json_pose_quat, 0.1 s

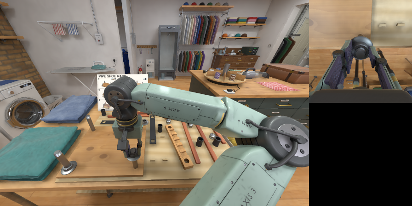R 499 -25 148, 0 0 -100, -31 -95 0, 33. Base. Camera 241 -28 511, 81 -26 -52, -31 -95 0
{"arm": {"position": [0.499, -0.025, 0.148], "rotation": [0.001, 0.987, -0.159, 0.000], "gripper": 0.033}, "base": [0.000, 0.000, 0.000]}

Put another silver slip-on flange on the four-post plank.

{"arm": {"position": [0.497, -0.026, 0.107], "gripper": 0.000}}
